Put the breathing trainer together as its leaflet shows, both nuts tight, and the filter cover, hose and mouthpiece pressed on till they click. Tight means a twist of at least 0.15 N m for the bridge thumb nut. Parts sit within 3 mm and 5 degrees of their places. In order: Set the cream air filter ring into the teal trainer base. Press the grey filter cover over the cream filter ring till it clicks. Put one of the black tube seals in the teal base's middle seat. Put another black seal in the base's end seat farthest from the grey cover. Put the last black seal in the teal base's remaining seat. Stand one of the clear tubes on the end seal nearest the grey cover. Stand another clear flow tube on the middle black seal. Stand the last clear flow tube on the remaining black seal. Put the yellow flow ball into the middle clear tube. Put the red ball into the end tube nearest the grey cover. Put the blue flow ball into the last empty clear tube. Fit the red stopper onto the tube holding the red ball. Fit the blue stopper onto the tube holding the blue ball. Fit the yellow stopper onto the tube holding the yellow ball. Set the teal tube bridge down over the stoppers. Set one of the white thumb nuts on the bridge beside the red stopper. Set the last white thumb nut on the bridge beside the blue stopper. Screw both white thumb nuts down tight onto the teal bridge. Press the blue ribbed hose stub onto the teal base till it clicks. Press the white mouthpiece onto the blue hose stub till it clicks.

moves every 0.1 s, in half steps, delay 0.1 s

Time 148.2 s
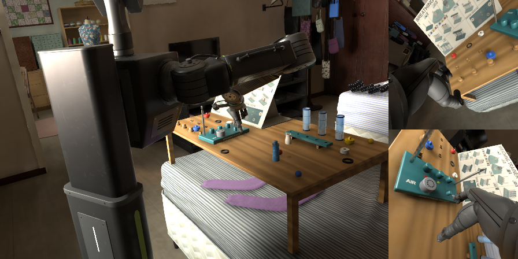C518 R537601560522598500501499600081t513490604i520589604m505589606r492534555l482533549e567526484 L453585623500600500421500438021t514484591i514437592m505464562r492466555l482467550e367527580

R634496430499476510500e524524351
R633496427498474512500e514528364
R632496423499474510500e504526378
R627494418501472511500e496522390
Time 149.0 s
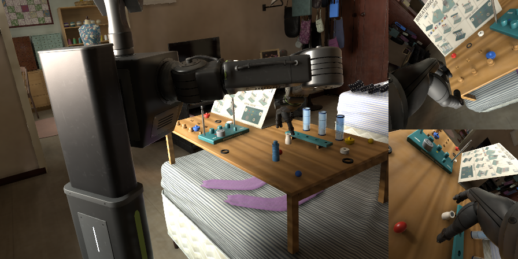C518 R576600536510599502474500597081t513490603i520589604m505589605r492534556l482533550e571532444 L453585623500600500421500438021t514484591i514437592m505464562r492466555l482467550e367527580

R598494390497472511500
R596494389497472510500
R595494387497474510500
R595496387498478508500
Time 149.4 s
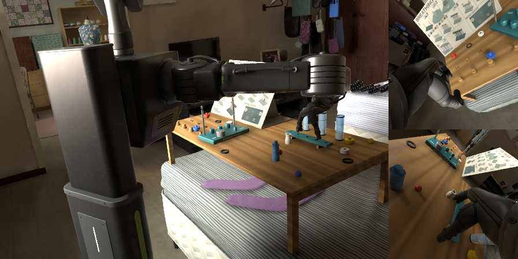C518 R590600521504600502462500593081t513490603i520589604m505589605r492534556l482533550e569535435 L453585623500600500421500438021t514484591i514437592m505464562r492466555l482467550e367527580

R594502389496482505500
R586512395497486503500
R576528408
R558542428
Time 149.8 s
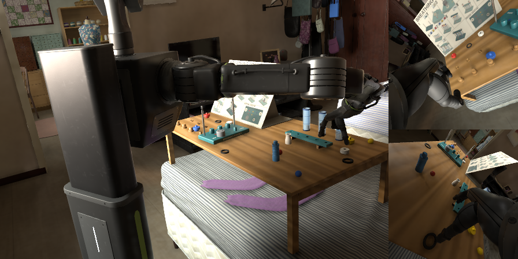C518 R604600504500600501453499588081t513490603i520589604m505589605r492534556l482533550e568536433 L454585623500600500421500438021t514484591i514437592m505464562r492466555l482467550e367527580

R540550451
R521548471e510508528
R508538486
R502526492
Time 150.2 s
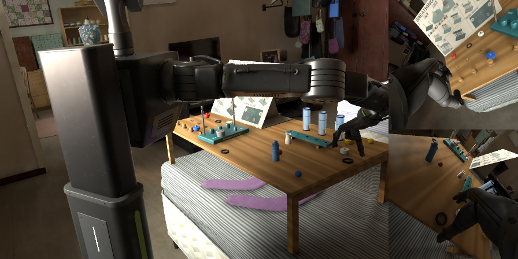C518 R612608494499600501451499587081t513490603i520589604m505589605r492534556l482533550e569538436 L454585623500600500421500438021t514484591i514437592m505464562r492466555l482467550e367527580

hold
hold
hold
hold
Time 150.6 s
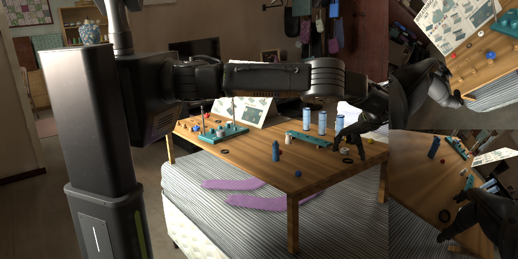C518 R613611493500600501451499587081t513490603i520589604m505589605r492534556l482533550e569538438 L454585623500600500421500438021t514484591i514437592m505464562r492466555l482467550e367527580

hold
hold
hold
R496498501
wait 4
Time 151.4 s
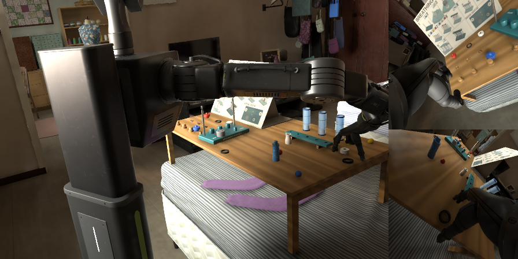C518 R612611494500600500451500587081t513490603i520589604m505589605r492534556l482533550e569538438 L454585623500600500421500438021t514484591i514437592m505464562r492466555l482467550e367527580

Rm500497500
Ri497500500m499482497
Ri495500500m499459484
Ri494500500m500455465
Rm501470463
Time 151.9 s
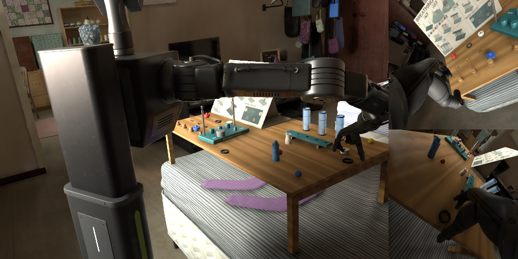C518 R612611494500600500451500587071t513490603i516589604m504556596r492534556l482533550e569538438 L454585623500600500421500438021t514484591i514437592m505464562r492466555l482467550e367527580

hold
hold
Rm500499496
Rm500500498
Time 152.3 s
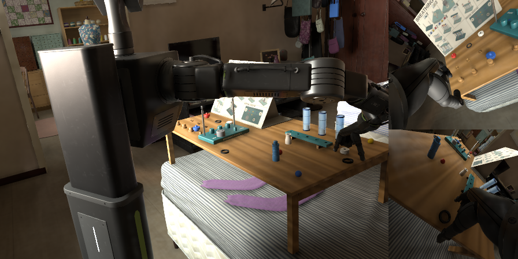C518 R612611494500600500451500587060t513489603i513588604m505537564r492534556l482533550e569538438 L454585623500600500421500438021t514484591i514437592m505464562r492466555l482467550e367527580

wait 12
Rt500509500i500494501
R498500499t500513496i499489495
R498502499t500515490i500488491
R498506499t500512488i500491488
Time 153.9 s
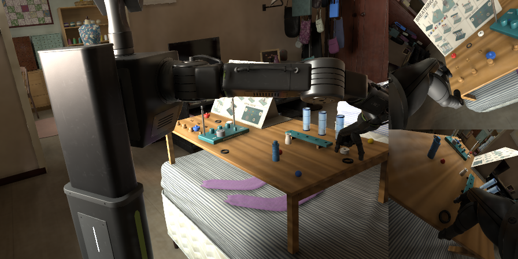C518 R612611494500600500451500587048t513498603i513580606m505537562r492534556l482533550e569538438 L454585623500600500421500438021t514484591i514437592m505464562r492466555l482467550e367527580

R498508499t500507492i500492490
R499510498t500502499i500498500m500500499r500500499
R499512498t500501498i500499497m501500500r500501500
R499512498t500499500i500501499m501500500r500501500
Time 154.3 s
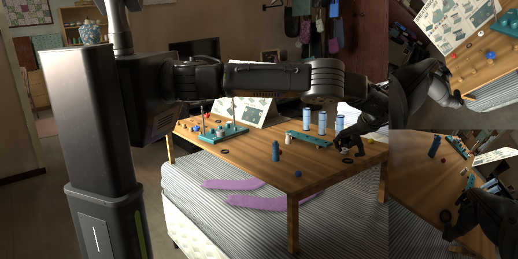C518 R612612494500600500451500587030t513510592i513568594m505537562r492534555l482533550e569539439 L454585623500600500421500438021t514484591i514437592m505464562r492466555l482467550e367527580

R498512499t500502500i501497498m500500499r500500499l500500499
R498510499498498499500t500502499i500498499m499500500r500499500l501500500
Rt500501499i500500499
R498504499t500499498i500499499m500500501r500500501l500500501
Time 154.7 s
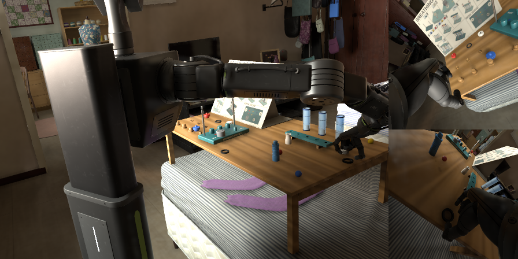C518 R612614493500600500451500587028t513511592i513567592m505537562r492534555l482533549e569539439 L454585623500600500421500438021t514484591i514437592m505464562r492466555l482467550e367527580

R499504498t500501499
R499508498i500499500
R499510498
R498514499
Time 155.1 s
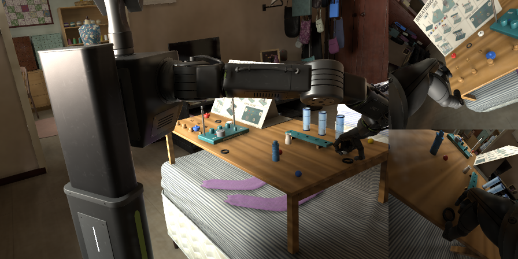C518 R612615493500600500450500587027t513512590i513566591m505537562r492534556l482533550e570540440 L454585623500600500421500438021t514484591i514437592m505464562r492466555l482467550e367527580

R498514499
R498514499
R498514499
R498514499
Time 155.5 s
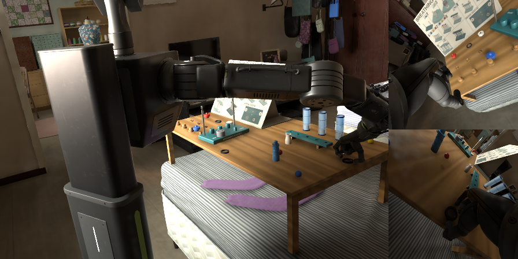C518 R612618493500600500450500587027t513512590i513566591m505537562r492534556l482533550e570541441 L454585623500600500421500438021t514484591i514437592m505464562r492466555l482467550e367527580

R498512499
R498498499
hold
hold
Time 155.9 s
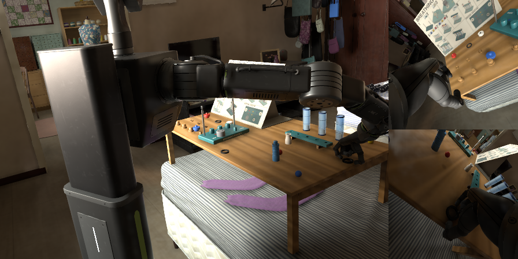C518 R612619493500600500450500587026t513512590i513566591m505537562r492534556l482533550e570541442 L453585623500600500421500438021t514484591i514437592m505464562r492466555l482467550e367527580

Ri500501501
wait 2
Rt500502500i500498500
Rt500504500i500495500
Rt501504500
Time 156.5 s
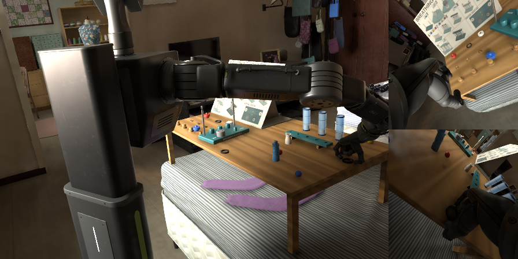C518 R613619493500600500450500587026t513512590i513566591m505537562r492534556l482533550e570541442 L454585623500600500421500438021t514484591i514437592m505464562r492466555l482467550e367527580

Rt501503500i501495500
Ri501495500
Rt500501500i501495500
Rt500499500i499500500
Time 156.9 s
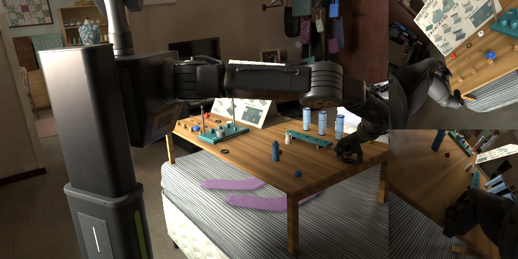C518 R612619493500600500450500587019t514517590i514560591m505537562r492534556l482533550e570541442 L453585623500600500421500438021t514484591i514437592m505464562r492466555l482467550e367527580

Rt500501499i500498499m500500499r500500499l500500499
Rt500504499i500497498m500500497r500500497l501500498
hold
Rt500504499i501495499m500500497r500500497l501500498
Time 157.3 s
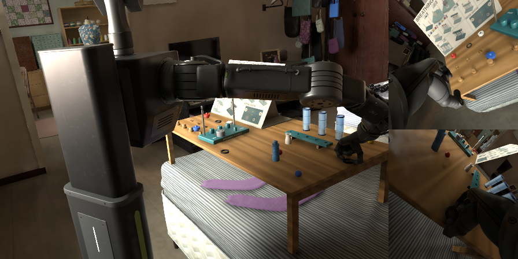C518 R613619493500600500450500587018t514517590i514558591m505537561r492534555l482533549e570541442 L454585623500600500421500438021t514484591i514437592m505464562r492466555l482467550e367527580

Rm500500497l500500498
Rr500500498l500500498
R498498499t500503499m500500497r500500498l500500498
R498490499r500500498
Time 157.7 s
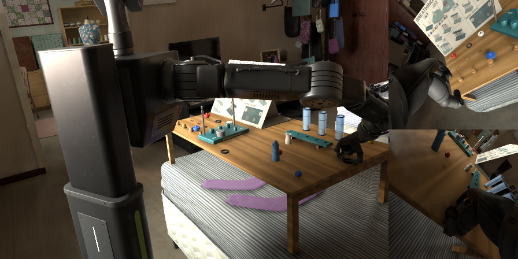C518 R613618493500600500450500587017t514518590i514559591m505537557r492534552l482533547e570541442 L454585623500600500421500438021t514484591i514437592m505464562r492466555l482467550e367527580

R496482499502502501500
R492466506m500500498r500501498l500501498
R483456514
R463454533
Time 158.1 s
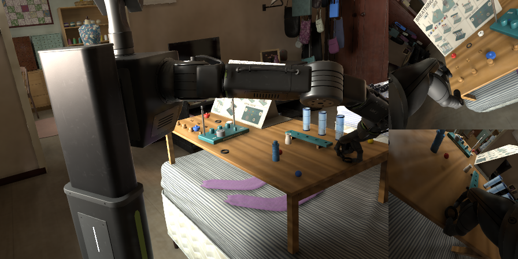C518 R612617493500600500451500587017t514519591i514559591m505537555r492533550l482533545e570540440 L454585623500600500421500438021t514484591i514437592m505464562r492466555l482467550e367527580

R443460552500498500500
R422470572m500501499r499501499l500501499
R406476589
R395480598500498500500
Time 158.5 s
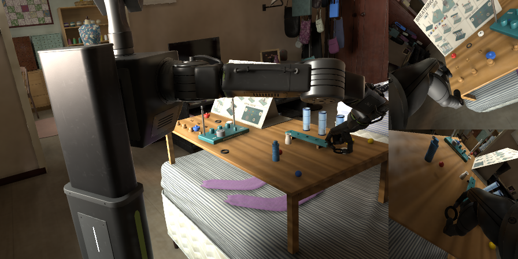C518 R605611500500600500451500587017t514519591i514559591m505537554r492535548l482534543e569538436 L454585623500600500421500438021t514484591i514437592m505464562r492466555l482467550e367527580

R390482600e507492519
R387484604502496501500e509490532
R387484604502496501500e512486543
R386486606502496501500
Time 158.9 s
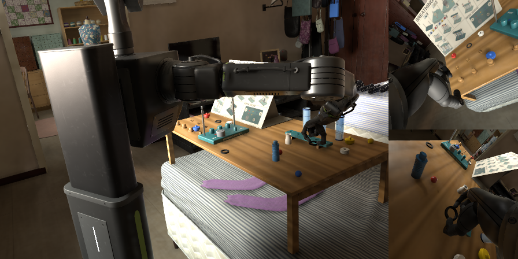C518 R590608516500600499450501586017t514519591i514559591m505538553r491535548l482535543e569537438 L453585623500600500421500438021t514484591i514437592m505464562r492466555l482467550e367527580

R387486604502496501500
R387486604502496501500
R387486604502496501500
R387486604e506484596 Le500500500
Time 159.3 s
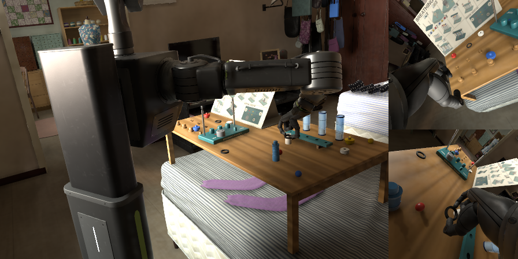C518 R575606530500600500448500586017t514519591i514558591m505538553r491535548l482535543e571535447 L453585623500600500421500438021t514484591i514437592m505464562r492466555l482467550e367527580

R387486604502496501500e502480605
R387486604e495478611
R387486604502496501500e488476615
R387488604500496500500
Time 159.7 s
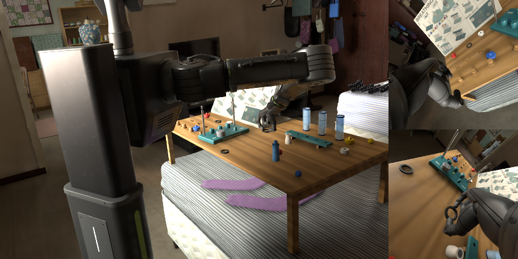C518 R556604549500600500446500584017t514519591i514559592m505538553r491535548l482535543e572532462 L453585623500600500421500438021t514484591i514437592m505464562r492466555l482467550e367527580

R389486604500496500500
R389486604
R389486604502496501500e454486624
R392488601e447488620
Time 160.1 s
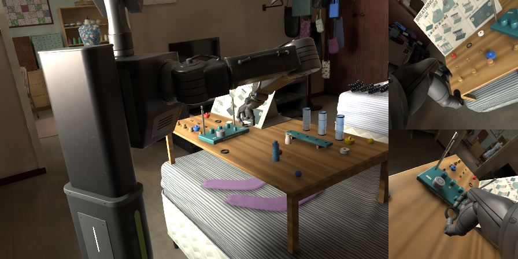C518 R539602566500600499445501583017t514519591i514559592m505538553r491535548l482535543e568529481 L453585623500600500421500438021t514484591i514437592m505464562r492466555l482467550e367527580

R398492594e443494610
R410500583e443502598
R425508569e448512580
R445518550e459516559
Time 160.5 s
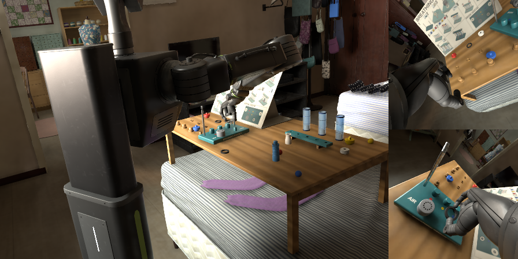C518 R525601579500600499443500582017t514519591i514559592m505538553r491535548l482535543e560527499 L453585623500600500421500438021t514484591i514437592m505464562r492466555l482467550e367527580

R463524533e471522541
R480524517e482520524
R492520506e490514514
hold
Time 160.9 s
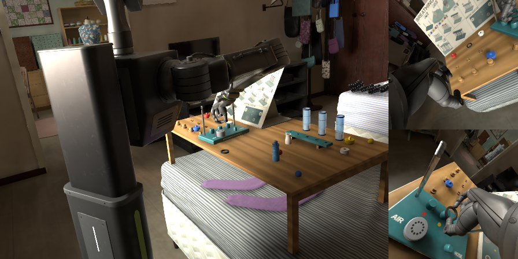C518 R516604588500600500443500582017t514519591i514559592m505538553r491535548l482535543e555530506 L453585623500600500421500438021t514484591i514437592m505464562r492466555l482467550e367526580

hold
hold
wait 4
R499500498500498500500
hold
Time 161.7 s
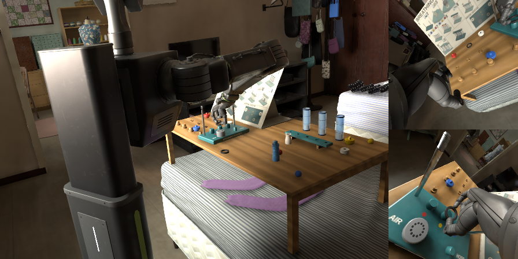C518 R516606588500600500443500582017t514519591i514559592m505538553r491535548l482535543e555530507 L453585623500600500421500438021t514484591i514437592m505464562r492466555l482467550e367527580

R499502498
R499504498
R501508498
R501510498
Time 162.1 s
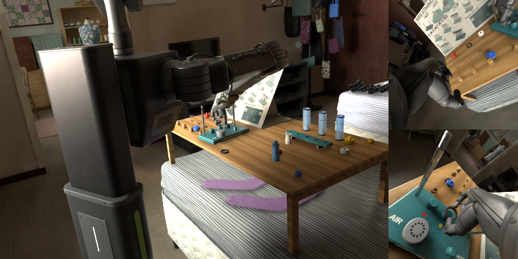C518 R516606588500600500443500582017t514519591i514559592m505538553r491535548l482535543e555531507 L453585623500600500421500438021t514484591i514437592m505464562r492466555l482467550e367527580

R501512498
R501512498
R499512498
R499512498
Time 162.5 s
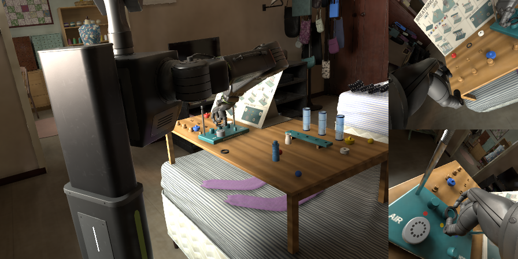C518 R516608588500600500443500582017t514519591i514559592m505538553r491535548l482535543e554532508 L453585623500600500421500438021t514484591i514437592m505464562r492466555l482467550e367527580

R499514496
R501514496
R501514496
R501512498
